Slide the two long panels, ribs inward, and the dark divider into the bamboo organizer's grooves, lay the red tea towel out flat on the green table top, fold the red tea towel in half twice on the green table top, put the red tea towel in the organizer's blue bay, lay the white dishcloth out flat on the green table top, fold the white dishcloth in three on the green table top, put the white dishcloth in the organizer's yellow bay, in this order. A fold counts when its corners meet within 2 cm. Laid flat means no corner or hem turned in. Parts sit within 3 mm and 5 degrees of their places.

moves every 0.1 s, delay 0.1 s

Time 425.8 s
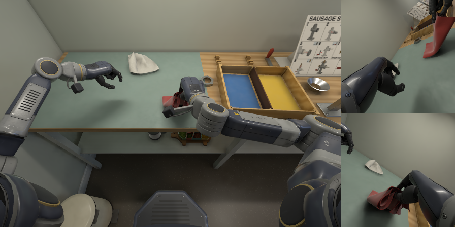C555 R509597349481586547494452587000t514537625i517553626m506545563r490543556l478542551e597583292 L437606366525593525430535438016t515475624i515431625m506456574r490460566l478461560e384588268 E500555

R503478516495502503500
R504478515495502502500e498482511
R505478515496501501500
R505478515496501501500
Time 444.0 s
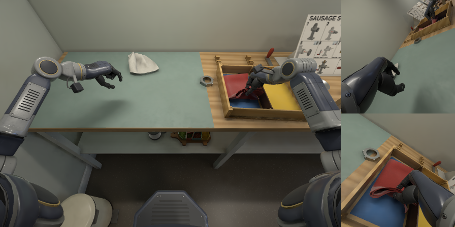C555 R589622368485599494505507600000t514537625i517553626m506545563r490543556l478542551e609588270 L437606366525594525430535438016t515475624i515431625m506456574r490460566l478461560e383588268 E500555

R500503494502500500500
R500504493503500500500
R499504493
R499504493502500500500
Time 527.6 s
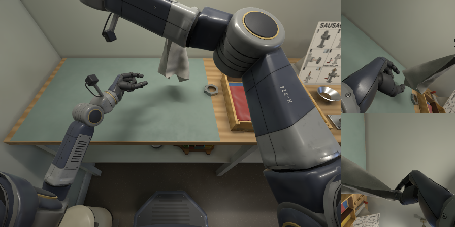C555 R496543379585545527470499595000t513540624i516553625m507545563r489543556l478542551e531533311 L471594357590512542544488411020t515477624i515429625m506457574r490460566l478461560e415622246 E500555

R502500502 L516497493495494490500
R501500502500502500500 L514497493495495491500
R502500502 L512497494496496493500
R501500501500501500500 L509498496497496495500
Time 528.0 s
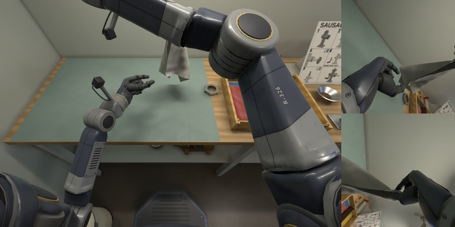C555 R496544380586545524473500596000t513540624i516553625m507545563r489543556l478542551e528533310 L477592355587503549548473417020t515477624i515429625m506457574r490460566l478461560e428627244 E500555

R501500501 L506498497498497497500
R501500500500501500500 L504499498499499498500
hold
hold
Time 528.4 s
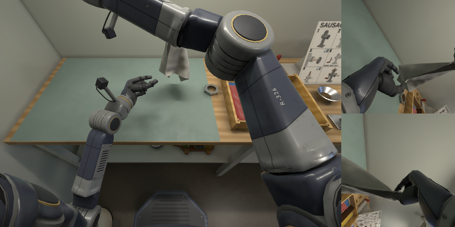C555 R496544381586545523474500597000t513540624i516553625m507545563r489543556l478542551e527533310 L479592355585500552550469419020t515477624i515429625m506457574r490460566l478461560e431627243 E500555

L501499499500500500500
hold
hold
hold
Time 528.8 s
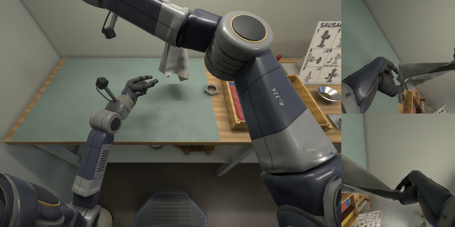C555 R496544381586545523475500597000t513540624i516553625m507545563r489543556l478542551e527533310 L479592355585500552550469419020t515477624i515429625m506457574r490460566l478461560e431627244 E500555

L501500498
hold
hold
hold
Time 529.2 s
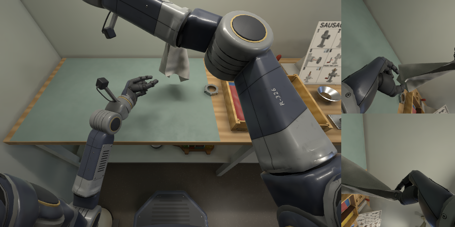C555 R496544381586545523475500597000t513540624i516553625m507545563r489543556l478542551e527533310 L479592355585500552550469419020t515477624i515429625m506457574r490460566l478461560e431627243 E500555

R501499499
hold
hold
hold
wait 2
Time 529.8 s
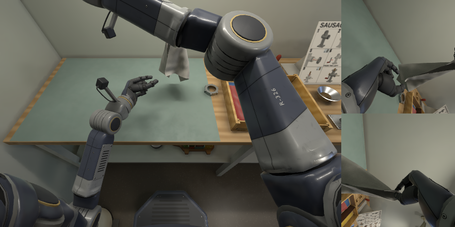C555 R496544381586545523475500597000t513540624i516553625m507545563r489543556l478542551e527533310 L479592355585500552550469419020t515477624i515429625m506457574r490460566l478461560e431627243 E500555

hold
hold
hold
hold
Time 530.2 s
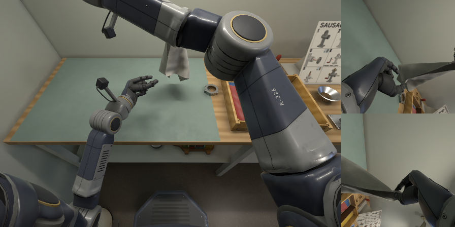C555 R496544381586545523475500597000t513540624i516553625m507545563r489543556l478542551e527533310 L479592355585500552550469419020t515477624i515429625m506457574r490460566l478461560e431627243 E500555

hold
hold
hold
hold
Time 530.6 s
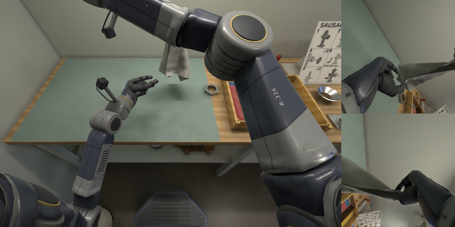C555 R496544381586545523475500597000t513540624i516553625m507545563r489543556l478542551e527533310 L479592355585500552550469419020t515477624i515429625m506457574r490460566l478461560e431627243 E500555

hold
hold
hold
hold
hold
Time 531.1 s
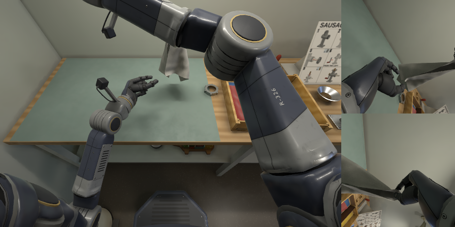C555 R496544381586545523475500597000t513540624i516553625m507545563r489543556l478542551e527533310 L479592355585500552550469419020t515477624i515429625m506457574r490460566l478461560e431627243 E500555

hold
hold
hold
hold
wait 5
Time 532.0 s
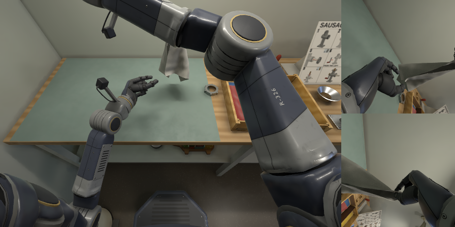C555 R496544381586545523475500597000t513540624i516553625m507545563r489543556l478542551e527533310 L479592355585500552550469419020t515477624i515429625m506457574r490460566l478461560e431627243 E500555

hold
hold
hold
hold
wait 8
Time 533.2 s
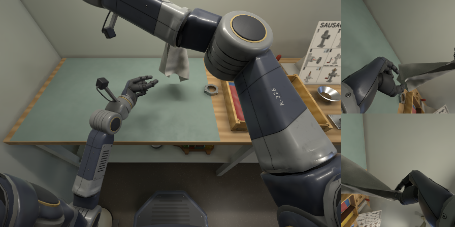C555 R496544381586545523475500597000t513540624i516553625m507545563r489543556l478542551e527533310 L479592355585500552550469419020t515477624i515429625m506457574r490460566l478461560e431627243 E500555

hold
hold
hold
hold
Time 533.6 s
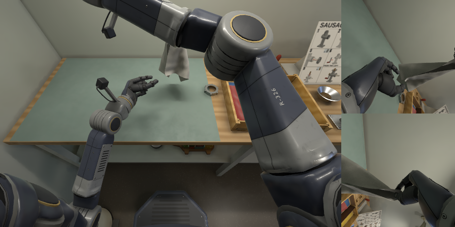C555 R496544381586545523475500597000t513540624i516553625m507545563r489543556l478542551e527533310 L479592355585500552550469419020t515477624i515429625m506457574r490460566l478461560e431627243 E500555

hold
hold
hold
hold
hold
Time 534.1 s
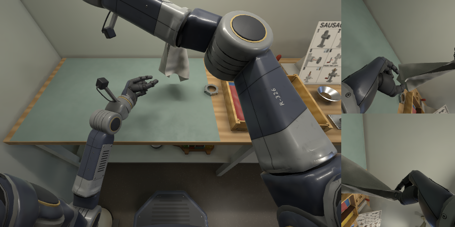C555 R496544381586545523475500597000t513540624i516553625m507545563r489543556l478542551e527533310 L479592355585500552550469419020t515477624i515429625m506457574r490460566l478461560e431627243 E500555

hold
hold
hold
hold
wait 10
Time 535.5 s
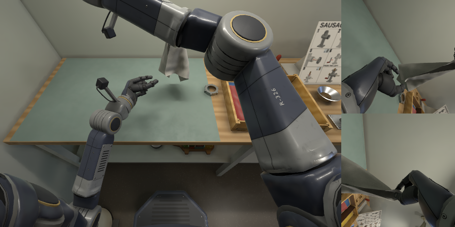C555 R496544381586545523475500597000t513540624i516553625m507545563r489543556l478542551e527533310 L479592355585500552550469419020t515477624i515429625m506457574r490460566l478461560e431627243 E500555

hold
hold
hold
hold
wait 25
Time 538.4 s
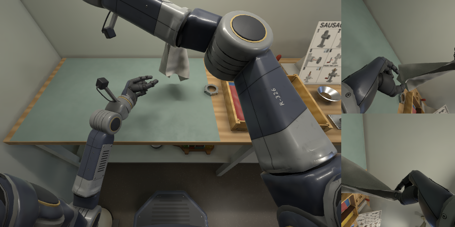C555 R496544381586545523475500597000t513540624i516553625m507545563r489543556l478542551e527533310 L479592355585500552550469419020t515477624i515429625m506457574r490460566l478461560e431627243 E500555

hold
hold
hold
hold
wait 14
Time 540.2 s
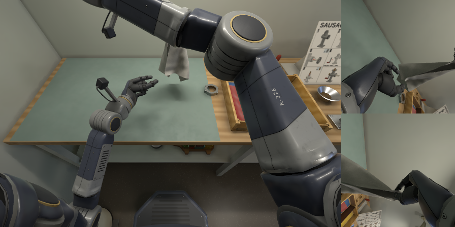C555 R496544381586545523475500597000t513540624i516553625m507545563r489543556l478542551e527533310 L479592355585500552550469419020t515477624i515429625m506457574r490460566l478461560e431627243 E500555

hold
hold
hold
hold
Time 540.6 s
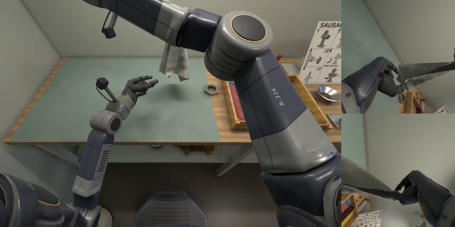C555 R496544381586545523475500597000t513540624i516553625m507545563r489543556l478542551e527533310 L479592355585500552550469419020t515477624i515429625m506457574r490460566l478461560e431627243 E500555

hold
hold
hold
hold
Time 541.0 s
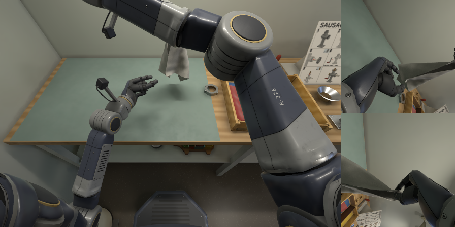C555 R496544381586545523475500597000t513540624i516553625m507545563r489543556l478542551e527533310 L479592355585500552550469419020t515477624i515429625m506457574r490460566l478461560e431627243 E500555

hold
hold
hold
hold
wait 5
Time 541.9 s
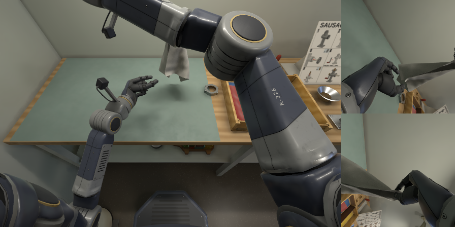C555 R496544381586545523475500597000t513540624i516553625m507545563r489543556l478542551e527533310 L479592355585500552550469419020t515477624i515429625m506457574r490460566l478461560e431627243 E500555

hold
hold
hold
hold
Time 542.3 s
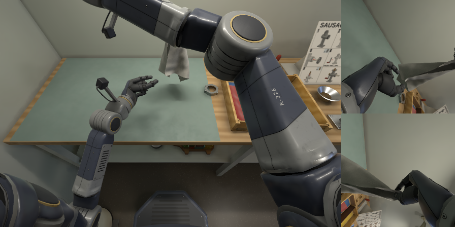C555 R496544381586545523475500597000t513540624i516553625m507545563r489543556l478542551e527533310 L479592355585500552550469419020t515477624i515429625m506457574r490460566l478461560e431627243 E500555

hold
hold
hold
hold
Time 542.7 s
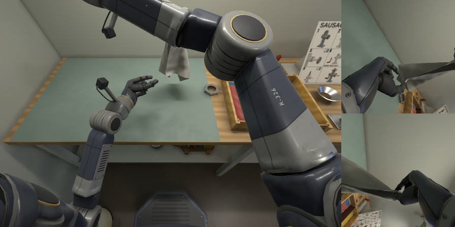C555 R496544381586545523475500597000t513540624i516553625m507545563r489543556l478542551e527533310 L479592355585500552550469419020t515477624i515429625m506457574r490460566l478461560e431627243 E500555

hold
hold
hold
hold
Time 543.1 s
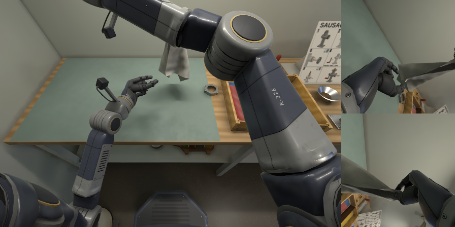C555 R496544381586545523475500597000t513540624i516553625m507545563r489543556l478542551e527533310 L479592355585500552550469419020t515477624i515429625m506457574r490460566l478461560e431627243 E500555

hold
hold
hold
hold
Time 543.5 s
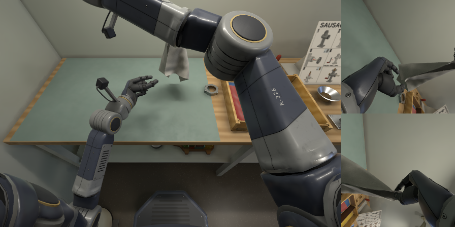C555 R496544381586545523475500597000t513540624i516553625m507545563r489543556l478542551e527533310 L479592355585500552550469419020t515477624i515429625m506457574r490460566l478461560e431627243 E500555

hold
hold
hold
hold
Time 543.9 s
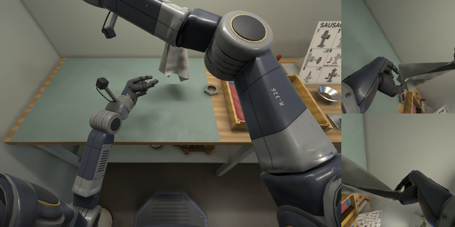C555 R496544381586545523475500597000t513540624i516553625m507545563r489543556l478542551e527533310 L479592355585500552550469419020t515477624i515429625m506457574r490460566l478461560e431627243 E500555

hold
hold
hold
hold
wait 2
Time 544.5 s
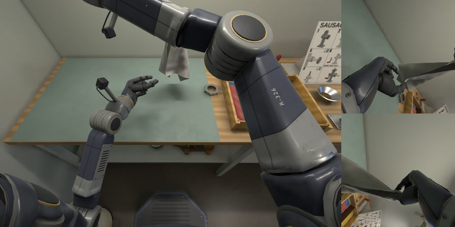C555 R496544381586545523475500597000t513540624i516553625m507545563r489543556l478542551e527533310 L479592355585500552550469419020t515477624i515429625m506457574r490460566l478461560e431627243 E500555

L503499500
L505500502
L509501506
L513500508
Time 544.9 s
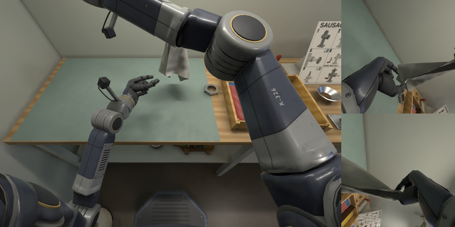C555 R496544381586545523474500597000t513540624i516553625m507545563r489543556l478542551e527533310 L482592357585500552550469419020t515477624i515429625m506457574r490460566l478461560e429627246 E500555

L515499508
L515500508
L515499507
L513499506
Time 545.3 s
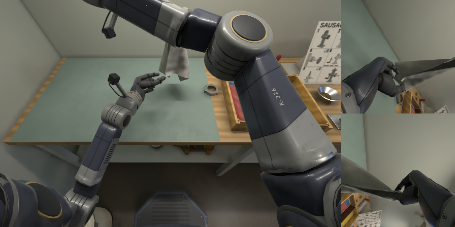C555 R496544381586545523474500597000t513540624i516553625m507545563r489543556l478542551e527533310 L488592360585500552550469419020t515477624i515429625m506457574r490460566l478461560e427625253 E500555

L511499505
L511500505
L511500505
L510500504
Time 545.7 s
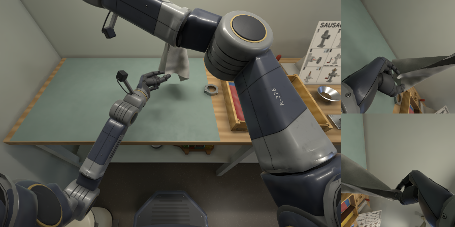C555 R496544381586545523475500597000t513540624i516553625m507545563r489543556l478542551e527533310 L492592363585500552550469419020t515477624i515429625m506457574r490460566l478461560e427624258 E500555

L507499502
L505499500
hold
L501500499
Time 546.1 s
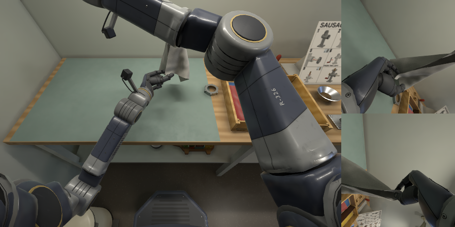C555 R496544381586545523475500597000t513540624i516553625m507545563r489543556l478542551e527533310 L494592364585500552550469419020t515477624i515429625m506457574r490460566l478461560e427624260 E500555

hold
hold
L501499499
hold
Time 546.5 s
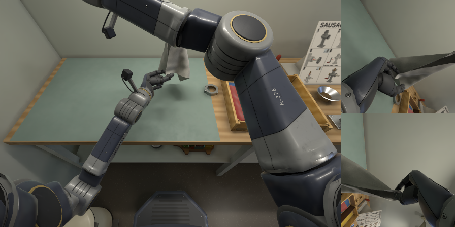C555 R496544381586545523475500597000t513540624i516553625m507545563r489543556l478542551e527533310 L494592364585500552550469419020t515477624i515429625m506457574r490460566l478461560e427624260 E500555

hold
hold
hold
hold
hold
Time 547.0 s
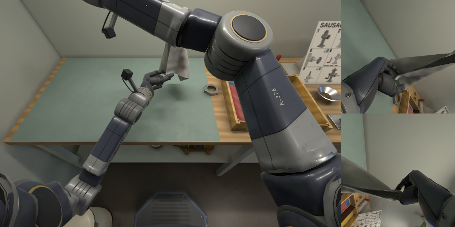C555 R496544381586545523475500597000t513540624i516553625m507545563r489543556l478542551e527533310 L494592364585500552550469419020t515477624i515429625m506457574r490460566l478461560e427624260 E500555

hold
hold
hold
hold
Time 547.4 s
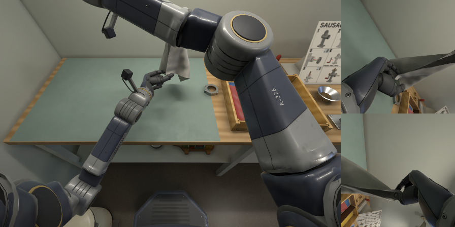C555 R496544381586545523475500597000t513540624i516553625m507545563r489543556l478542551e527533310 L494592364585500552550469419020t515477624i515429625m506457574r490460566l478461560e427624260 E500555

hold
hold
hold
hold
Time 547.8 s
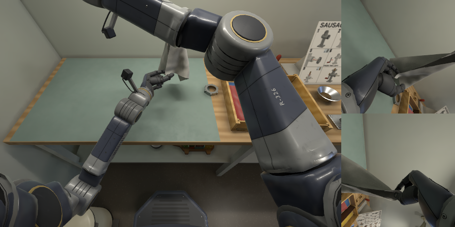C555 R496544381586545523475500597000t513540624i516553625m507545563r489543556l478542551e527533310 L494592364585500552550469419020t515477624i515429625m506457574r490460566l478461560e427624260 E500555

hold
hold
hold
hold
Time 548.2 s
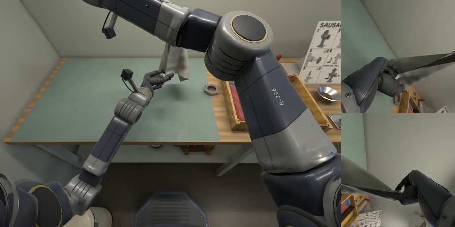C555 R496544381586545523475500597000t513540624i516553625m507545563r489543556l478542551e527533310 L494592364585500552550469419020t515477624i515429625m506457574r490460566l478461560e427624260 E500555

hold
hold
hold
hold
hold
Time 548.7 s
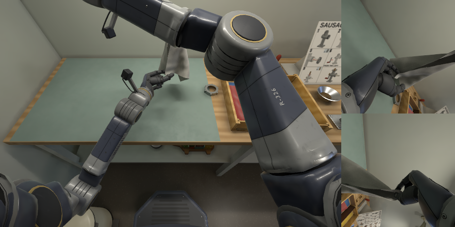C555 R496544381586545523475500597000t513540624i516553625m507545563r489543556l478542551e527533310 L494592364585500552550469419020t515477624i515429625m506457574r490460566l478461560e427624260 E500555

hold
hold
hold
hold
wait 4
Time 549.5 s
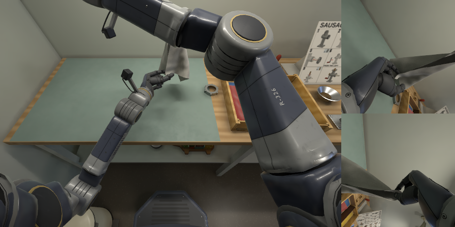C555 R496544381586545523475500597000t513540624i516553625m507545563r489543556l478542551e527533310 L494592364585500552550469419020t515477624i515429625m506457574r490460566l478461560e427624260 E500555

hold
hold
hold
hold
hold
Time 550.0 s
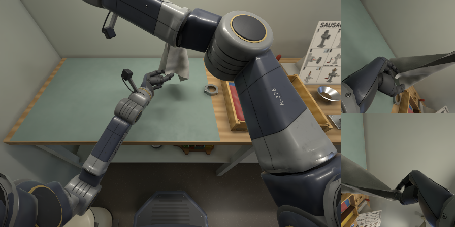C555 R496544381586545523475500597000t513540624i516553625m507545563r489543556l478542551e527533310 L494592364585500552550469419020t515477624i515429625m506457574r490460566l478461560e427624260 E500555

hold
hold
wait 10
Lt500499500
L500499500t500493499i501507499m500500499r500500499l500500499
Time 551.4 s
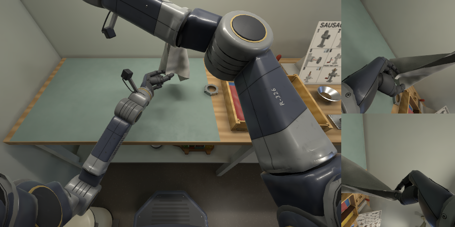C555 R496544381586545523475500597000t513540624i516553625m507545563r489543556l478542551e527533310 L494592364585500552550469419020t515477624i515429625m506457574r490460566l478461560e427624260 E500555

Lt500497500i500503500m499500500r499500500l501500500
L499500500t500496500i500507500r499500500
L499500501i499502501m500500501r500500501
Lt500493500i500507500
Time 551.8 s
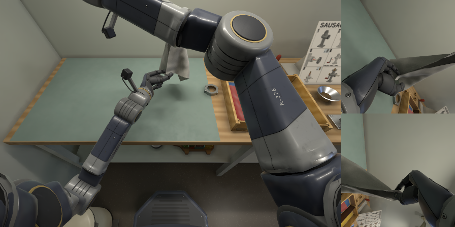C555 R496544381586545523475500597000t513540624i516553625m507545563r489543556l478542551e527533310 L494592365585500552550469419012t515472624i515435625m506457574r490460566l479461560e427624260 E500555

L500499500t499492500
L500500500t499497500i500506500
L500500501t500497500i501505500
Lt500497500i500505500
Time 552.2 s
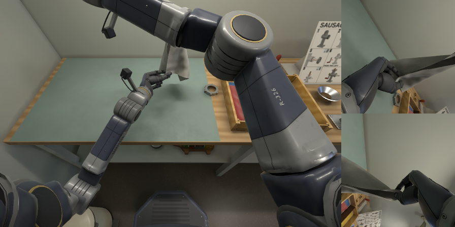C555 R496544381586545523475500597000t513540624i516553625m507545563r489543556l478542551e527533310 L493592365585500552550469419003t515467624i516440626m506457575r490460567l479461560e426624261 E500555

Li500506500
Lt500496500i500505500
Lt500496500i501505499
Lt500496500i501506498
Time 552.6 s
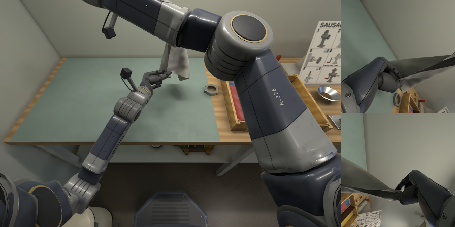C555 R496544381586545523475500597000t513540624i516553625m507545563r489543556l478542551e527533310 L493592366585500552550469419000t515463624i516447626m506457575r490460567l479461560e426624261 E500555

Lt500496500i501505499
Lt500495500
Lt500493500
Lt500492499i501505498
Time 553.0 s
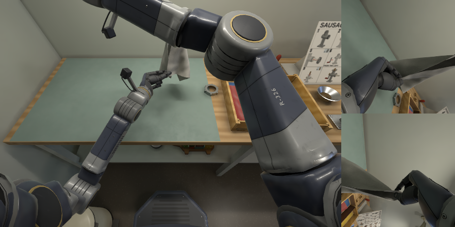C555 R496544381586545523475500597000t513540624i516553625m507545563r489543556l478542551e527533310 L493592366585500552550469419000t515462626i517448626m506457575r490460567l479461560e426624261 E500555

Lt501490496i501509497m500500499r500500499
Lt503478491i504522491m500500497r500500497l500500498
Lt504468484i506533483l500500497
Lt504465482i507533481m500500497r500500497l501500497
